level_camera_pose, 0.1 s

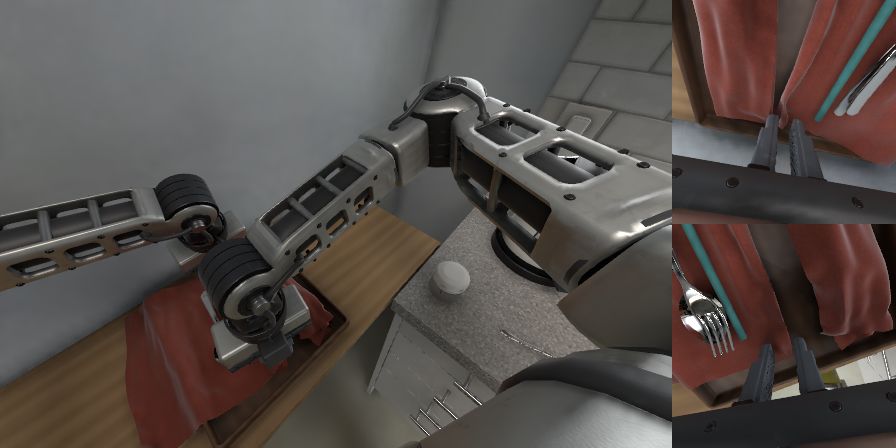R -92 417 135, 1 100 0, 84 0 54, 22. L -226 409 299, -16 96 25, -74 5 -67, 14. Base. Head -22 45. Camera 450, 0 71 71, 100 0 0
R477604284501600500584500554022 L444602325484596525426505433014 B500500500 E500500

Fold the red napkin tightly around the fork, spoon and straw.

R477605283500600500584500554022 L444603325
